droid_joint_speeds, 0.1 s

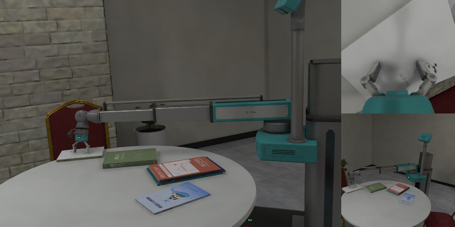R joints -14 271 271 16 -86 -76, 1040 304 14, 0 29 -96, 100 -1 0, 70. Torso joints 429. Camera -81 1807 573, 36 -91 -20, -93 -35 -6

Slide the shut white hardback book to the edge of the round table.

[0.00, 0.000, 0.000, 0.00, 0.00, 0.00, 0.00, 0.000]
